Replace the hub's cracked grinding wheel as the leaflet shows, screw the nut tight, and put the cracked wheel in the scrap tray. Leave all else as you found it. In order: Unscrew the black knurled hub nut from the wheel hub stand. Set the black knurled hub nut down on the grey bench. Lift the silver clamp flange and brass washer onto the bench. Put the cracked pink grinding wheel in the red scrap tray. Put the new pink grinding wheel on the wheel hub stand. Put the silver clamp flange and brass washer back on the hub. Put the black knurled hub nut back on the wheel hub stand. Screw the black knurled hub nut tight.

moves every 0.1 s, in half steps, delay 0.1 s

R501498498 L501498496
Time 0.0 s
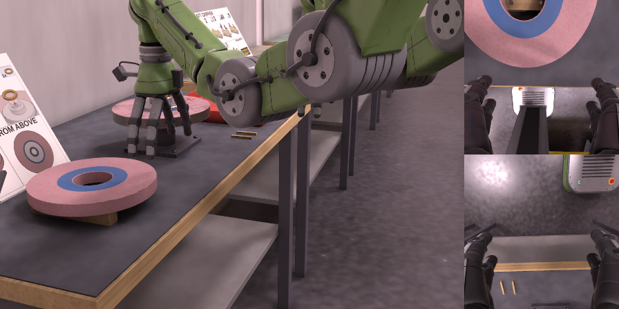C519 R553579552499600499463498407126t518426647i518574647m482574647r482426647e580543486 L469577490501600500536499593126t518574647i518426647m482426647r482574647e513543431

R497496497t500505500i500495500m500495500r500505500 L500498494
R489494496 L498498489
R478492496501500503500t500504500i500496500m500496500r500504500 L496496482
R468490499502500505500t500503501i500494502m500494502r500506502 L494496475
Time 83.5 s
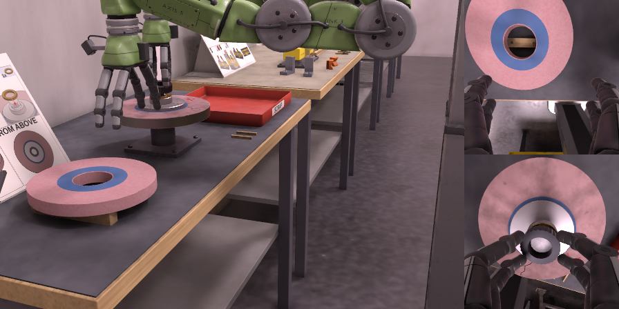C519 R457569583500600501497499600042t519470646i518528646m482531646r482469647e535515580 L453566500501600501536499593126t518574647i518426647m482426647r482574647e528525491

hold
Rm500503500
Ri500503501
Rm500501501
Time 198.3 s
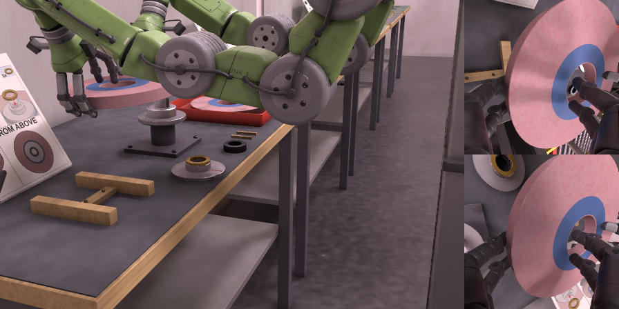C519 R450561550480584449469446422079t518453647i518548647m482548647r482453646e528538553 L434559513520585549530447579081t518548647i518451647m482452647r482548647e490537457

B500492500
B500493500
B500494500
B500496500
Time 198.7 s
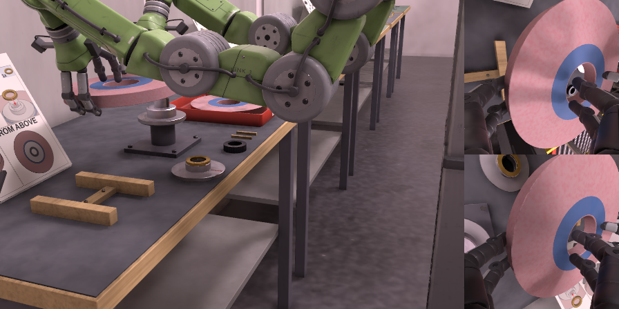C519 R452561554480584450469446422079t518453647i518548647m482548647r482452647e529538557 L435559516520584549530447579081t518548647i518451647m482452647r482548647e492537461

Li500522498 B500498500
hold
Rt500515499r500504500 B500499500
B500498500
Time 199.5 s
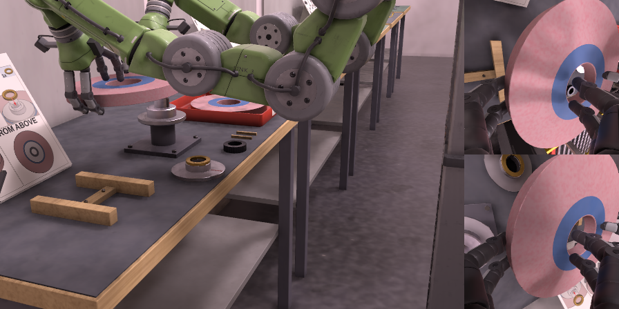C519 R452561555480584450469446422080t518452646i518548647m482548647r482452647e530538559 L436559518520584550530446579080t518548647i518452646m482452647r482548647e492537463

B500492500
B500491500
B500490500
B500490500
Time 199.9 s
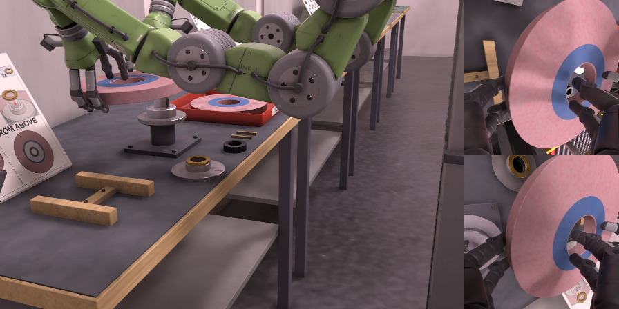C519 R454561560480584450469446422080t518452646i518548647m482548647r482452647e532538563 L438559522520584550530446579080t518548647i518452646m482452647r482548647e494537468

B500490500
B500490500
B500490500
Rt501515500 B500491500
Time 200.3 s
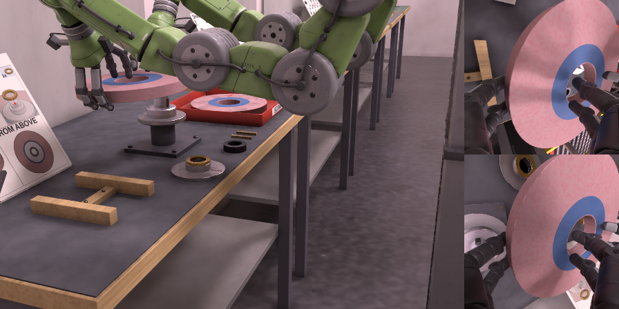C519 R456561564480584449469446422080t518452646i518548647m482548647r482452647e534538567 L439559526520584549530447579080t518548647i518452646m482452647r482548647e496537472

B500492500
Li500522498 B500493500
Rt500517499 B500494500
Rt499517499 B500496500
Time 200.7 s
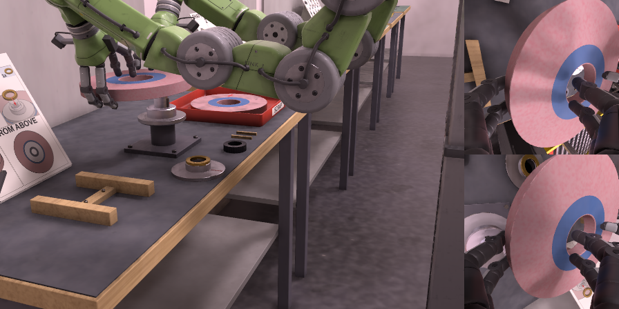C519 R457561567480584449469446422081t519451647i518548647m482548647r482451647e535538570 L440559529520584549530446579080t518548647i518452646m482452647r482548647e497537475

B500497500
Rt499518499 Lm500509500
Rr500506500
Li500522499 B500499500
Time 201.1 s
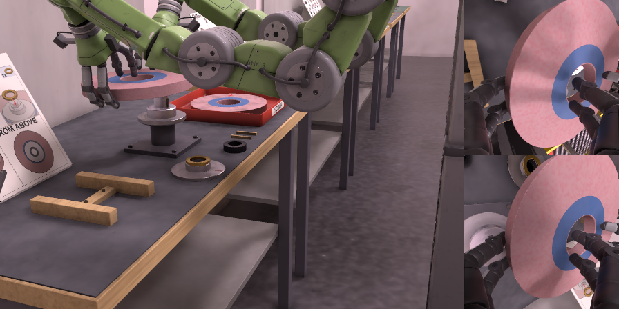C519 R457561568480584449469446422081t518451647i518548647m482548647r482451647e535538571 L441559530520584549530446579080t518548647i518452646m482452647r482548647e497537475

B500496500
B500495500
Rt500519498 Li500522499 B500494500
B500492500
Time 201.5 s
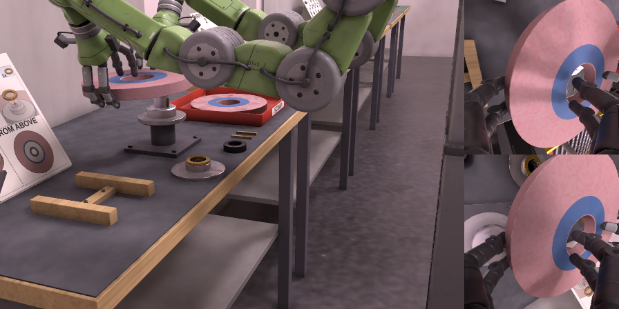C519 R458561569480584450469446422080t518451647i518548647m482548647r482451647e536538573 L441559531520584550530446579080t518548647i518452646m482452647r482548647e498537477

Rr500506500 B500491500
B500490500
B500490500
B500490500
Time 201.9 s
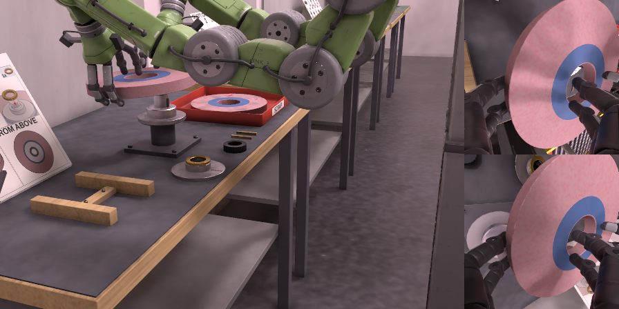C519 R459561573480584450469446422079t518452646i518548647m482548647r482452647e537538577 L443559535520584550530446579081t518548647i518451647m482452647r482548647e500537481

B500490500
B500490500
Li500523498 B500490500
Rt500517499 B500491500
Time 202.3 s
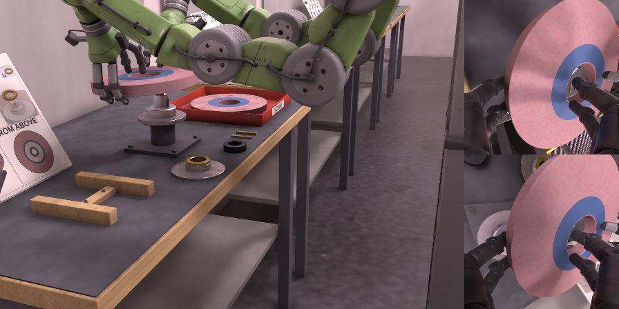C519 R461561577480584450469446422079t518453646i518548647m482548647r482452647e539538581 L444559539520584549530446579081t518548647i518451647m482452647r482548647e501537485

B500492500
B500493500
B500494500
Rr500506499 B500496500
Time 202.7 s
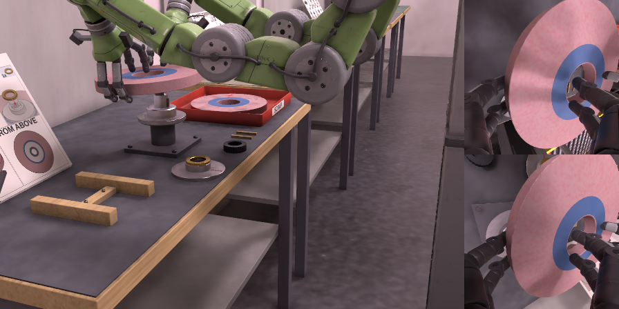C519 R462561580480584449469446422079t519452646i518548647m482548647r482452647e540538584 L446559542520584549530447579081t518548647i518452647m482452647r482548647e502537488

hold
B500499500
Rt499516499r500505500
B500498500
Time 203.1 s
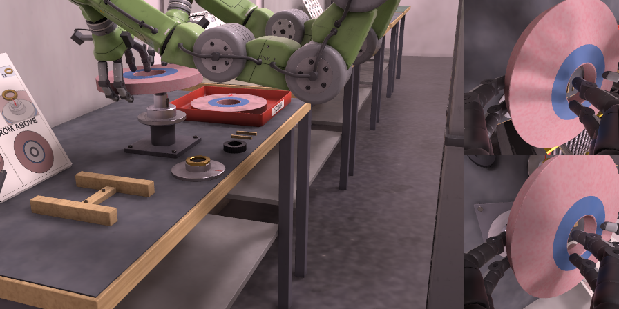C519 R462561581480584450469446422079t518452646i518548647m482548647r482453646e540538584 L446559543520584550530446579080t518548647i518452646m482452647r482548647e503537488

B500496500
B500494500
B500493500
B500492500
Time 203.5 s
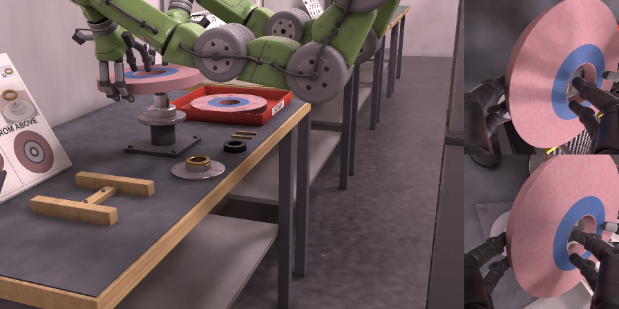C519 R463561583480584450469446422079t518452646i518548647m482548647r482452646e541538586 L447559545520584550530446579080t518548647i518452646m482452647r482548647e503537491

Rr500504500 B500491500
B500491500
Rt500516500 B500490500
B500490500
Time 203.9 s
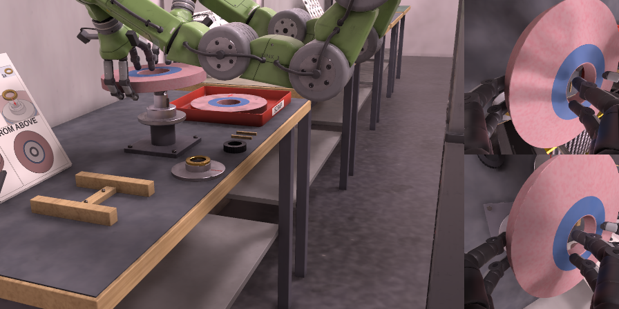C519 R465561586480584449469446422079t518452646i518548647m482548647r482452646e542538589 L448559548520584549530446579080t518548647i518452646m482452647r482548647e504537493

Rt501516500 B500490500
B500490500
Rt500517499r500505501 B500490500
Lm500508499 B500491500
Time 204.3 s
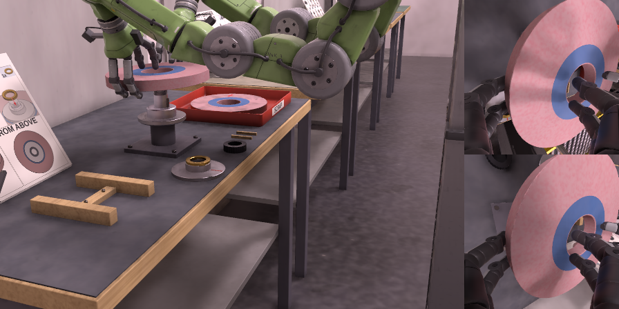C519 R466561591480584449469446422081t519451647i518548647m482548647r482451647e544538594 L450559553520584550530446579080t518548647i518452646m482452647r482548647e506537498

Rt500518499 B500492500
Rr500506500 B500494500
Lm500508500 B500495500
Rt499518498 B500497500
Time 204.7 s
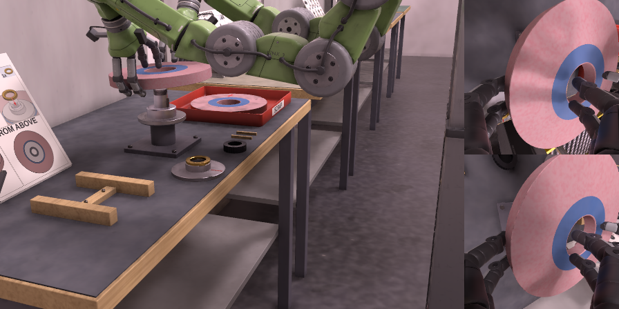C519 R467561593480584449469446422080t519451647i518548647m482548647r482451647e545538597 L451559556520584549530447579080t518548647i518452646m482452646r482548647e507537501

Rr500507499 B500498501
hold
B500497500
B500495499
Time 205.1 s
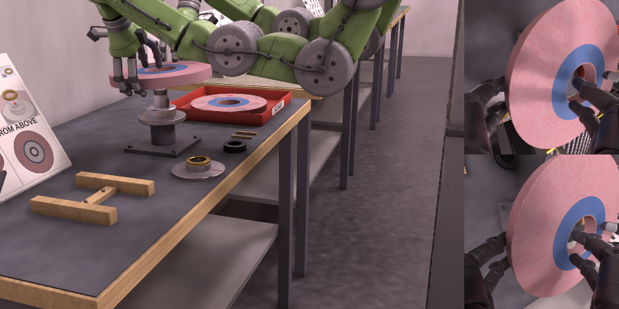C519 R467561594480584450469446422079t518453647i518548647m482548647r482453647e545538598 L451559556520584550530446579080t518548647i518452646m482452646r482548647e508537502

Lm500508501 B500493500
B500492500
R505486493 B500491500
Rr500505500 Lm500508500 B500491500
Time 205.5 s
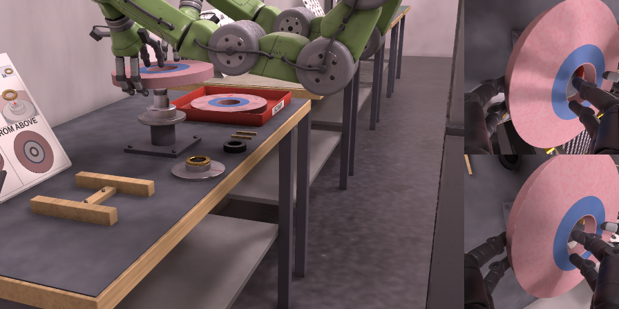C519 R469561597480584450469446422079t518453646i518548647m482548647r482453646e547538601 L452559559520584549530447579080t518548647i518452646m482452647r482548647e509537505

Rr500504500 B500493500
Rt500516499 B500495500
hold
hold
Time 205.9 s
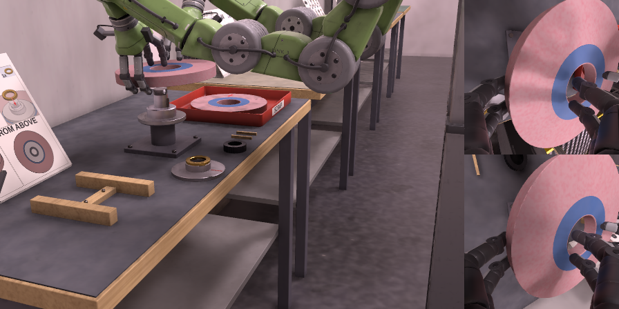C519 R470561600480584449469446422079t518452647i518548647m482548647r482453647e548538603 L453559562520585549530447579080t518548647i518452646m482452647r482548647e510537507

Rr500504500
hold
hold
Rt500516499
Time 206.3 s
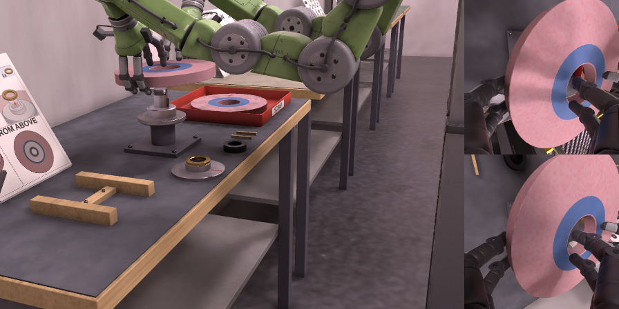C519 R470561599480584450469446422079t518452647i518548647m482548647r482452647e548538603 L453559561520584550530446579080t518548647i518452646m482452647r482548647e510537507

hold
hold
Rr500504500
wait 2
R502488490 L509486505
R501490492t500515499 L506488506
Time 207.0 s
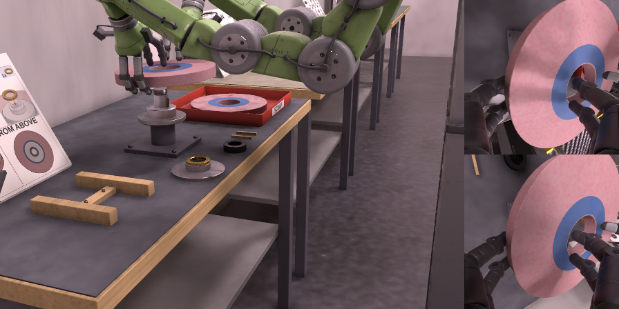C519 R470561599480584450469446422079t519452647i518548647m482548647r482452647e547538603 L453559561520584550530446579080t518548647i518452646m482452647r482548647e510537507

R498492493r500503500 L504490508
R496494494 L504494508m500508499
R493496495 L501496509
R493500495501500503500r500504500 L498498510501500504500
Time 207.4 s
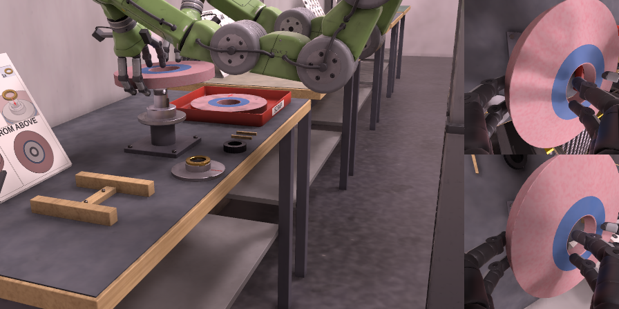C519 R469562600480584449469446422080t519452646i518548647m482548647r482452647e547538603 L452561562521584549530446579080t518548647i518452646m482452647r482548647e509538507

R492502497 L498500510
R492506497501502503500 L498504510m500507500
R493506495 L498506510501502503500
R496510494501500504500r500505500 L503508510501502504500
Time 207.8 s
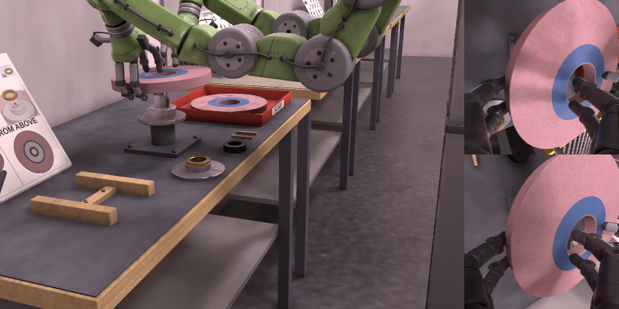C519 R466565601479584450469446422080t519452646i518548647m482548647r482451647e546541604 L450564563519585549530447579080t518548647i518452646m482453646r482548647e508539508

R498510493 L506508506
R503512492t499516499 L509510505m500507501
R503510491 L509510505503500503500
R503512491501500503500 L509510505
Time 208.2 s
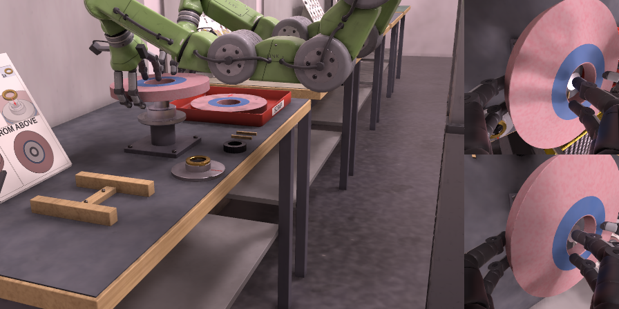C519 R465571601478584450470445422080t519452646i518548647m482548647r482451647e546544604 L449569563519585549531447579080t518548647i518452646m482452646r482548647e508542508

R503510491 L509508505501502504500
R503508491501500503500 L509506505501502504500
R501502492r500506500 L509502505
R501500492t500517500 L508498503
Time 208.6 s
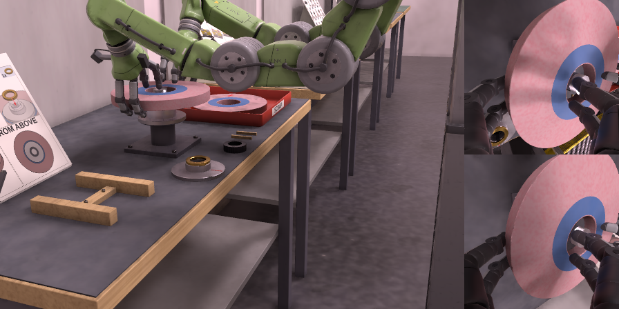C519 R466576601477583450471445422080t518451646i518548647m482548647r482451647e547548603 L449574563517585550532447579080t518548647i518452646m482452647r482548647e509546508

R503496491 L507496505
R503494491t500517499 L509494505
Lm500508500
hold
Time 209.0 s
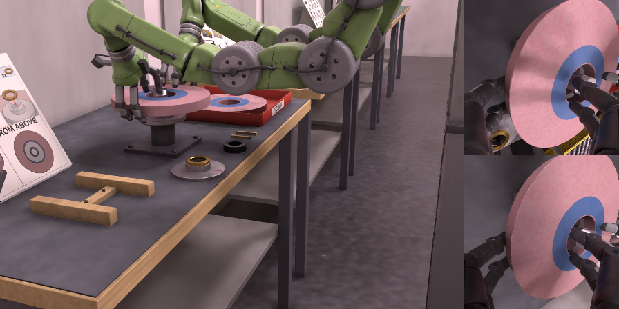C519 R466578601477583450471445422080t518451647i518548647m482548647r482452647e548549603 L449576563517585550532447579080t518548647i518452646m482451647r482548647e510547507

Rt500518499
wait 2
R501486492t500518498 L507486505
R499488491 L507488505
L507488505
L505486504m500508500
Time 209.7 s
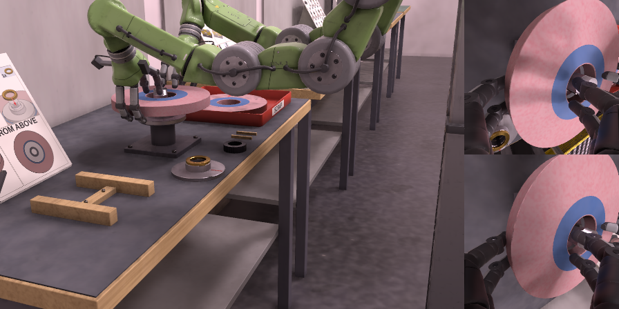C519 R465579601477584450471445422079t518452647i518548647m482548647r482452647e547549603 L449577563517585550532447579080t518548647i518452646m482452647r482548647e510548507

R502488490 L507486505m500508499
Rr500505499 L509488505i500522499
R502488490t500516499 L508488507
R502488490 L508488507
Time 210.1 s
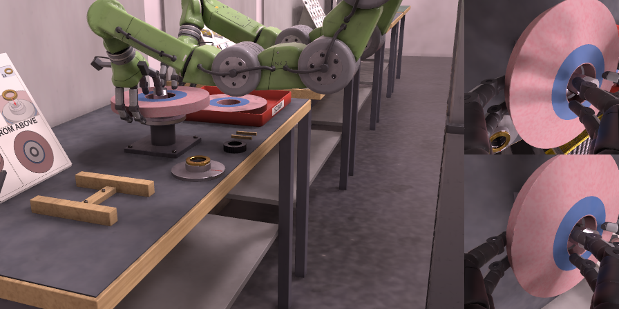C519 R465579601477584450471445422079t519453647i518548647m482548647r482453646e547550603 L449578563517585550532447579080t518548647i518452646m482452646r482548647e510548507

hold
R503490491 L509488505m500508500
Rr500505500 Li500522498
R501490492 L509488505
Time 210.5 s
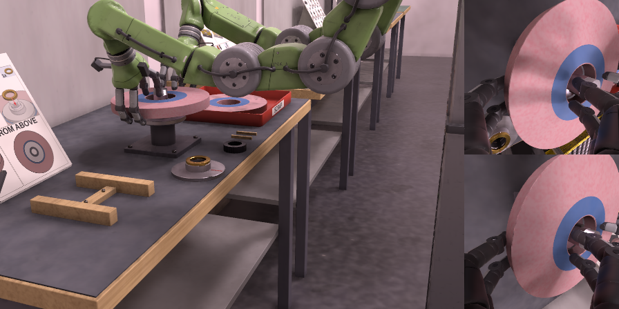C519 R465580601477584450471445422079t519453647i518548647m482548647r482452646e548550603 L449578563517585550532447579081t518548647i518452647m482452646r482548647e510548507

Rt500515499 L507488505
R501488492r500504501 L507490505
R502490490
R502492490 L509490505m500508501
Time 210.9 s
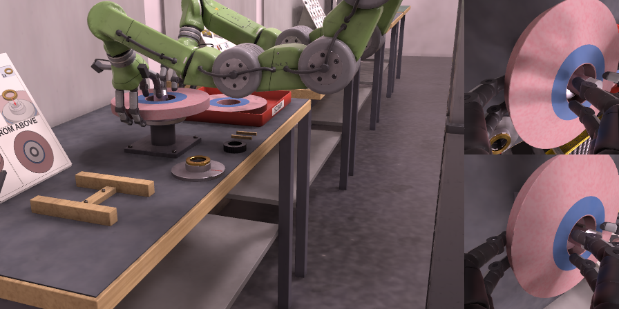C519 R465581601477583450471445422079t519452647i518548647m482548647r482452647e548550603 L449579563517585550532447579080t518548647i518452646m482452646r482548647e510549507

R503492491t499515499 L509490505
R502492490r500505500 L509492505
R501490492 L507492505
R501490492 L509492505
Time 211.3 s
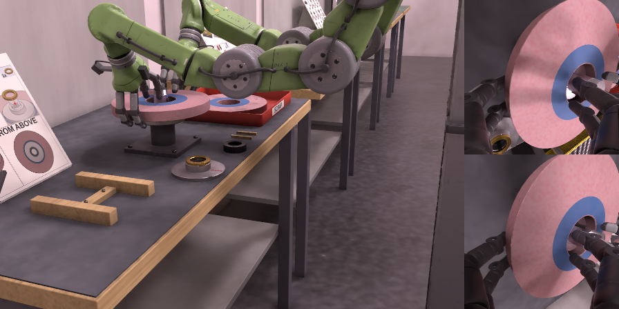C519 R465582601477584450471445422080t518452647i518548647m482548647r482452647e548551603 L449580563517585550532447579080t518548647i518452646m482452647r482548647e510549507

R501492492t500516499 L509490505
R502492490 L509490505m500508500
R503490491 L507492505
R503492491 L506492506
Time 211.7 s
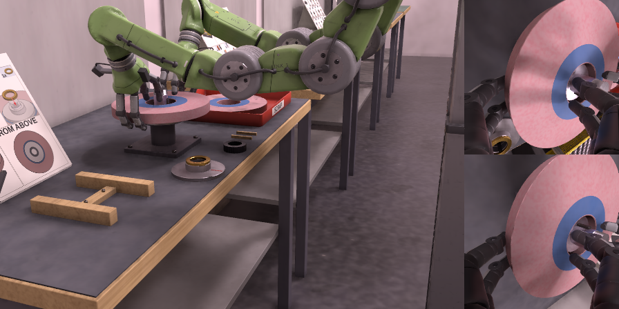C519 R465583601477584450471445422080t518452647i518548647m482548647r482452647e548552603 L449582563517585550532447579080t518548647i518452646m482452647r482548647e510550507

R501492492 L508490507
R501490492r500506499 L509490505
R501490492 L509490505
R502490490 L507490505
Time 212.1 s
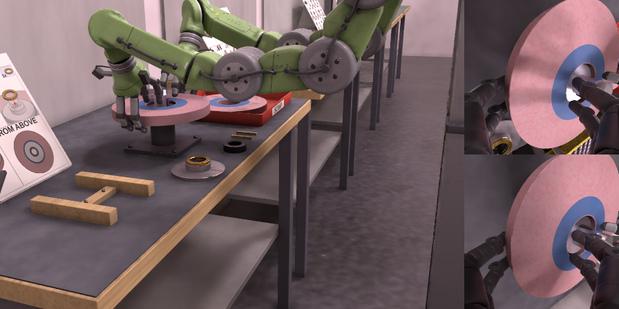C519 R465584601477583450471445422080t518452647i518548647m482548647r482452646e548552603 L449583563517585550532447579080t518548647i518452646m482452647r482548647e511551507

R502490490 L507490505
R501490492t500517499 L509490505
R501492492 L509492505
R501492492r500505500 L509492505
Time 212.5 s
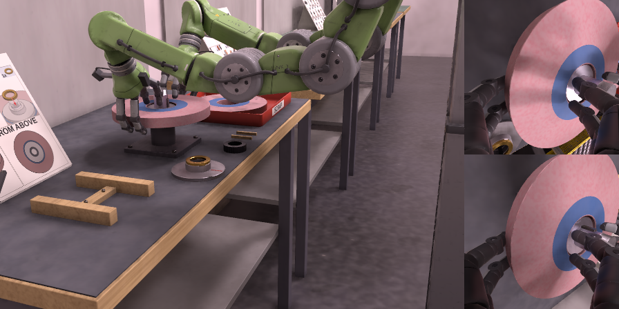C519 R465585601477583450471445422080t518452647i518548647m482548647r482452646e548553603 L449584563517585550532447579080t518548647i518452646m482452647r482548647e511551507

R502490490 L507492505m500508499
R502492490 L507494505i500521499m500507499
R501494492r500505501
hold
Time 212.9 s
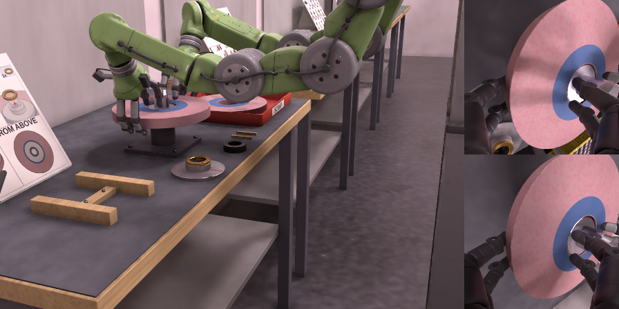C519 R465586601477584450471445422079t518453646i518548647m482548647r482452646e548553603 L449584563517585550532447579079t518548647i518454646m482454646r482548647e511551507

Li500519499m500505500
Rt500514499r500503500
Li500518500m500504501
R503492492 L506492502i500517500
R503492497r500502500 L504492499m500504501
R506492502t499513500 L504492495i500516499m500503500
R507492505t499511500r500501500 L502492490m500502500
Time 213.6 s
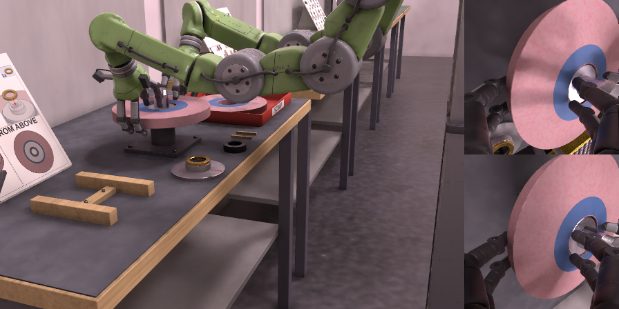C519 R466586602477584450471445421076t519455646i518548647m482548647r482454647e549553603 L449585563517585550532447579076t518548647i518456647m482455647r482548647e511551507

R507492509r500499500 L500492487i500513499m500501500
R508492513t500507500r500498500 L499490485i500510499m500498500
R510490514t500504500r500497500 L498488482i500507499m500496500
R510492514t501501500 L496488482i500505499
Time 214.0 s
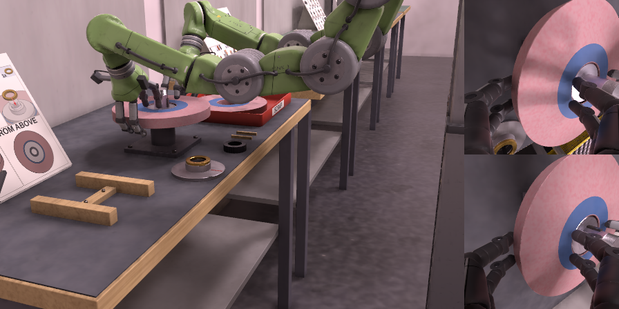C519 R467586604477583450471445422071t518461647i518548647m482548647r482454647e549552604 L448584560517584551532447578072t518548647i518460647m482455647r482548647e510551505

R509492512t501499499 L495490483i500503499
R505492510t500494500 L496492488i500501499
R504496508t500492500 L498496493i500494500
Rt500493500 Li500490500
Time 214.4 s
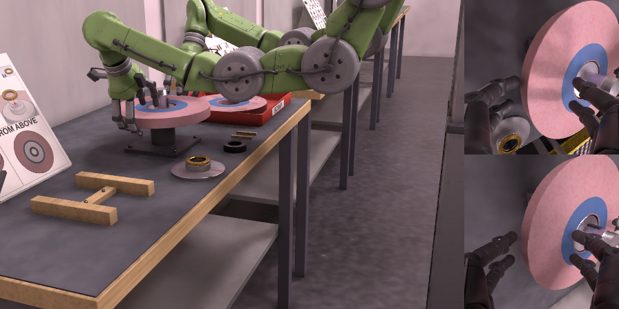C519 R468584606477583450471445422072t519460647i518548647m482548647r482452647e549552605 L447583558517585550532447578069t518548647i518463647m482453647r482548647e509550505

Li500491500
Rt500498500 Li500494500
hold
R503490499e497490501 L503490499e496490501
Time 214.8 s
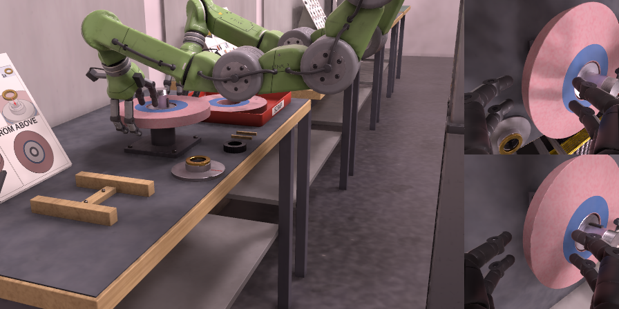C519 R468584607477583450471445422079t518452647i518548647m482548647r482452647e549551605 L447583557517585550532447578079t518548647i518453647m482452647r482548647e509550505

R503474499e497474501 L503474499e496476501
R503458499e497460501 L503458499e496460501
R503450499e497452501 L503450499e496452501
R503446499e497450501 L503446497e496450501
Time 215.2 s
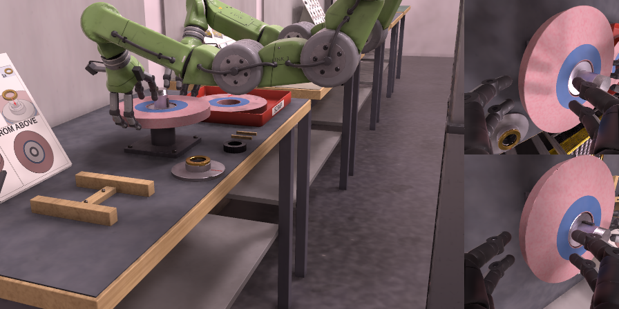C519 R468579607477583450471445422079t518452647i518548647m482548647r482452647e549547605 L447578557517585550533447578080t518548647i518452647m482452647r482548647e509545505

R503448499e497450501 L503448499e496450501
R503458499e497456501 L503458499e497454501
R503476499e500468500 L503476499e497468501
hold
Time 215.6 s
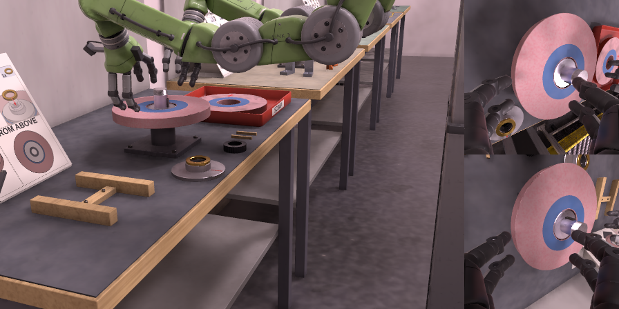C519 R468568607477584450471445422079t518452647i518548647m482548647r482452647e549535605 L447567557517585550533447578080t518548647i518452647m482452647r482548647e509534505

hold
hold
hold
L503496499
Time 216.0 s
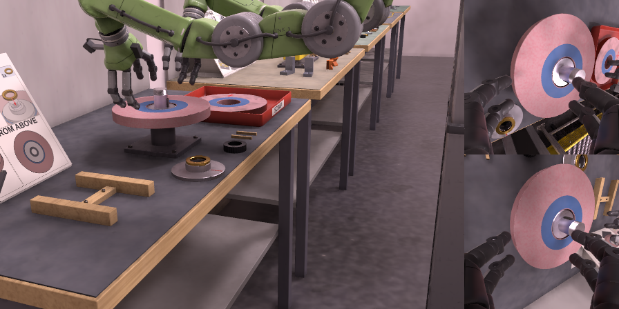C519 R468568607477584450471445422079t518452647i518548647m482548647r482452647e549535605 L447567557517585550532447578080t518548647i518452647m482452647r482548647e509534505

R505496498t500505500i500495500m500495500r500505500 L504496495
R513496494503500499500 L504498489
R521496489505502498500i500495500m500495500r500505500 L503498480
R530496483507500498500t500503500i500497500m500497500r500503500 L505498470
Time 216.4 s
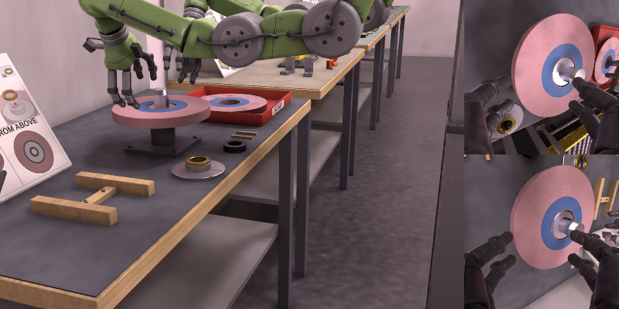C519 R469568606477584451470446421071t518456647i518544647m482544647r482456647e551536604 L447566556517585550533447578080t518548647i518452647m482452647r482548647e510534503

R537496479508500496500t500505499i500492499m500492499r500508499 L505498462
R545496476508500495500t500501500i500498500m500498500r500501500 L506496453
R553498470511500493500 L507498445496498501500
R562498463513500492500t500499500r500498500 L509496440489494502500
